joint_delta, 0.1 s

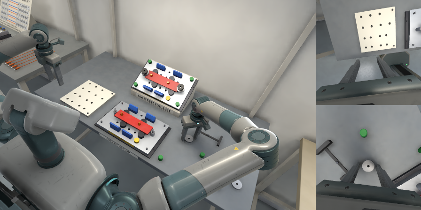R joints 112 39 -124 102 -76 67 11, 610 -243 15, 0 0 -100, -70 71 0, 64. L joints 104 84 -76 120 106 -113 40, 399 493 186, 0 0 -100, 0 -100 0, 66. Torso joints 623. Base. Camera -45 -347 867, 64 31 -71, 52 -85 9

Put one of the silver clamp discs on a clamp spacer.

R500499500499500501499461 B500500500
